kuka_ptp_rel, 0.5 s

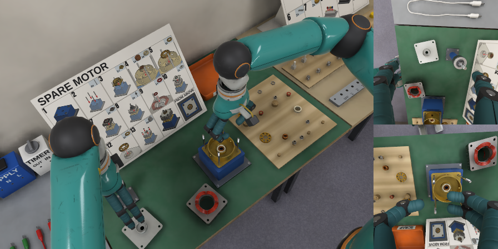R joints 126 53 -68 92 105 -102 -6, 511 -75 146, -1 1 -100, 24 97 0, 35, tips 0 -27 129, 12 25 131, -12 25 131. L joints 127 63 -73 73 -78 105 26, 597 224 172, -1 0 -100, 97 -26 -1, 126, tips 0 75 146, 12 -74 147, -12 -74 146. Torso joints 354. Base. Camera 277 262 778, 44 -36 -82, -75 -65 -11

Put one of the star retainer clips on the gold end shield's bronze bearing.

R: PTP_REL {A1 -10.03, A2 14.81, A3 0.28, A4 17.41, A5 -2.80, A6 6.19, A7 -0.61}
R: GRIP(36.0)
L: PTP_REL {A1 -0.33, A2 0.09, A3 -0.06, A4 0.12, A5 0.00, A6 -0.25, A7 -0.07}
SET_torso({t1 1.7})
